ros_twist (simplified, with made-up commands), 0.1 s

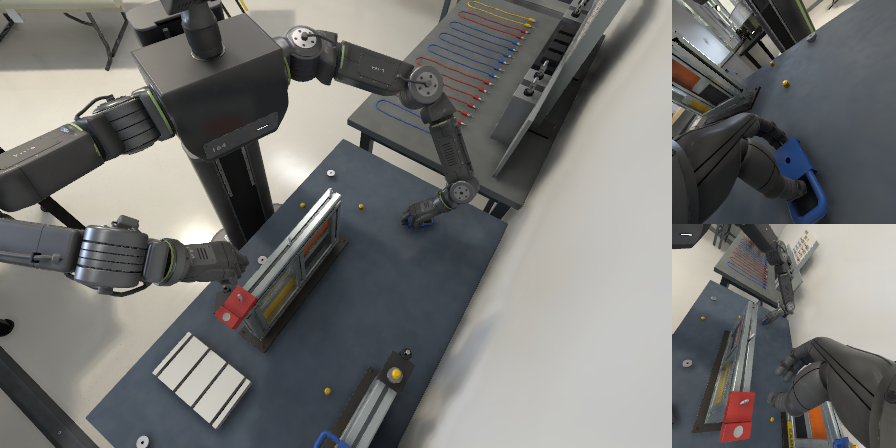R 449 -197 393, 0 0 -100, 17 99 0, 21, tips 13 23 104, 20 56 105, 5 56 105, -8 34 56, -18 33 50. L 438 368 14, 0 0 -100, 52 86 0, 47, tips 12 -7 105, 20 -66 105, 6 -67 105, -8 -34 55, -18 -33 50. Base. Camera 748 -193 965, -40 32 -86, 59 81 2

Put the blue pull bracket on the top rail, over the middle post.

right_twist: {linear: {x: 0.000, y: 0.000, z: 0.000}, angular: {x: 0.00, y: 0.00, z: 0.00}}
right_gripper: {position: 0.021}
right_thumb: {thumb_x: 0.000, thumb_y: 0.000, thumb_z: 0.000}
right_index: {index_x: 0.000, index_y: 0.000, index_z: 0.000}
right_middle: {middle_x: 0.000, middle_y: 0.000, middle_z: 0.000}
right_ring: {ring_x: 0.000, ring_y: 0.000, ring_z: 0.000}
right_little: {little_x: 0.000, little_y: 0.000, little_z: 0.000}
left_twist: {linear: {x: 0.000, y: 0.000, z: 0.000}, angular: {x: 0.00, y: 0.00, z: 0.00}}
left_gripper: {position: 0.030}
left_thumb: {thumb_x: 0.000, thumb_y: 0.000, thumb_z: 0.000}
left_index: {index_x: 0.000, index_y: 0.000, index_z: 0.000}
left_middle: {middle_x: 0.000, middle_y: 0.000, middle_z: 0.000}
left_ring: {ring_x: 0.000, ring_y: 0.000, ring_z: -0.013}
left_little: {little_x: 0.010, little_y: 0.000, little_z: -0.001}
cmd_vel: {linear: {x: 0.000, y: 0.000}, angular: {z: 0.00}}
